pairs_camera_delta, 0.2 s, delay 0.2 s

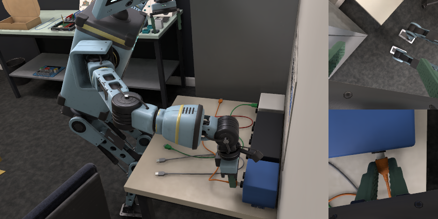R 224 233 978, 21 82 54, -27 58 -77, 17. L 15 -383 1430, 16 95 27, -98 19 -7, 110. Base. Camera 819, -11 -82 -56

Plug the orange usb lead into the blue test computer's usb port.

R: position x=+6 y=+1 z=+0 rotation rx=-0.4 ry=+4.8 rz=-0.3 grip=-17 | L: position x=+0 y=+0 z=+0 | base forward=+0 left=+0 turn_left=+0.0
